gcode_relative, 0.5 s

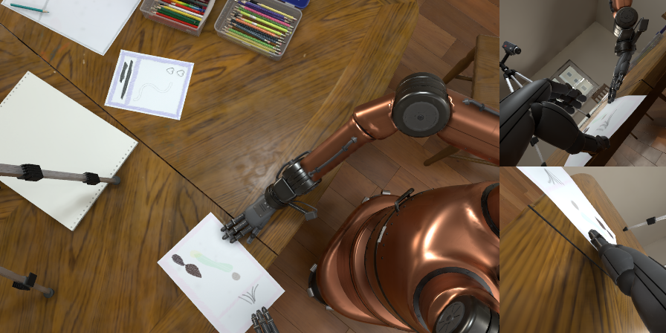R 461 234 725, 5 17 -98, 27 94 18, 24, tips 47 87 63, 22 119 84, 4 129 85, -15 122 82. L 289 397 782, 70 -33 -64, -58 27 -77, 57, tips 13 -6 104, 17 -76 106, 4 -75 105, -10 -75 102. Camera 407 321 1805, 14 -18 -97, -77 -64 0

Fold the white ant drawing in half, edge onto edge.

T1 G91 G1 X0.1 Y-0.3 Z-2.6 A0.2 B0.2 C0.0 S23.9
T1 M100 (index) 0.5 -0.2 -1.2
T2 G91 G1 X-5.0 Y0.9 Z-27.4 A-2.7 B-5.9 C0.2 S54.2
T2 M100 (thumb) 0.0 6.2 -0.3
T2 M100 (index) 0.9 4.6 -1.0
T2 M100 (middle) 0.1 0.6 -0.2
